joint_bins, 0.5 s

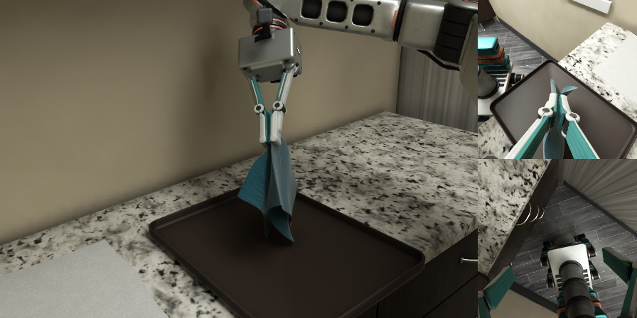R joints 124 7 -98 95 -89 102 -128, 418 29 1159, 0 0 -100, 0 -100 0, 144. L joints 93 -6 83 81 -9 138 28, 348 588 1122, -69 -3 -72, 15 97 -19, 3. Torso joints 322. Camera -339 528 1376, 91 15 -39, 14 -99 -5

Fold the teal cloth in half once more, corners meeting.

128 128 128 128 128 128 128 255 142 114 156 125 65 166 131 0 128
